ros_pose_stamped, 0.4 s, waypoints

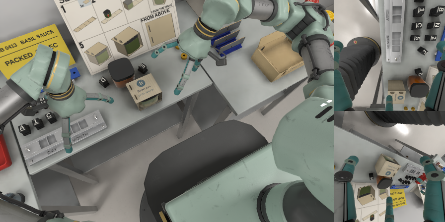R 424 -84 190, 0 44 -90, 0 90 44, 142, tips 0 -82 147, 70 41 147, -70 41 147. L 436 239 156, 0 8 -100, 86 51 4, 142, tips 0 104 131, 90 -52 133, -91 -52 132. Base. Camera 110 147 785, 32 -22 -92, -47 -88 4
right_pose: {position: {x: 0.4237, y: -0.0840, z: 0.1901}, orientation: {x: -0.002, y: 0.974, z: 0.226, w: 0.001}}
right_gripper: {position: 0.1421}
right_thumb: {thumb_x: 0.0000, thumb_y: -0.0825, thumb_z: 0.1466}
right_index: {index_x: 0.0704, index_y: 0.0409, index_z: 0.1468}
right_middle: {middle_x: -0.0705, middle_y: 0.0409, middle_z: 0.1467}
left_pose: {position: {x: 0.4361, y: 0.2386, z: 0.1555}, orientation: {x: -0.496, y: -0.867, z: -0.035, w: 0.021}}
left_gripper: {position: 0.1421}
left_thumb: {thumb_x: 0.0000, thumb_y: 0.1040, thumb_z: 0.1311}
left_index: {index_x: 0.0899, index_y: -0.0516, index_z: 0.1327}
left_middle: {middle_x: -0.0906, middle_y: -0.0523, middle_z: 0.1323}
base: {forward: 0.0000, left: 0.0000, turn_left: 0.000}

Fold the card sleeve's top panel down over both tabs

finished: true
